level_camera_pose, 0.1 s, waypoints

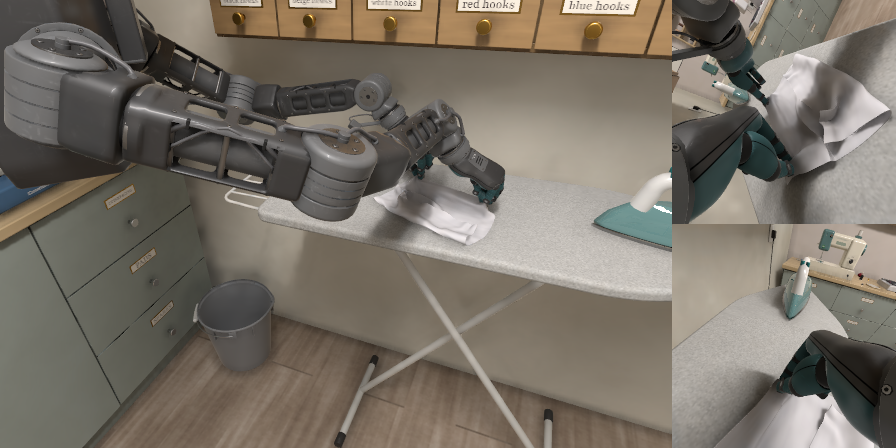R 299 491 819, 15 94 31, 88 2 -48, 0, tips 15 49 124, 15 63 126, 6 45 63, -10 43 56. L 182 493 945, 25 94 24, -68 -1 73, 0, tips 15 -39 125, 17 -53 126, 6 -44 65, -10 -43 58. Base. Camera 1407, -2 56 83, 100 4 0
R575623455515594531588502452000t500500500i500500500m500500500r500500500 L545623486525594524432499573000t500500500i500500500m500500500r500500500 B500500500

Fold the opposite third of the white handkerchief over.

Rt501512495i502484495r500499501 L546623486525594524432499573000t501490497i501509497m500499499
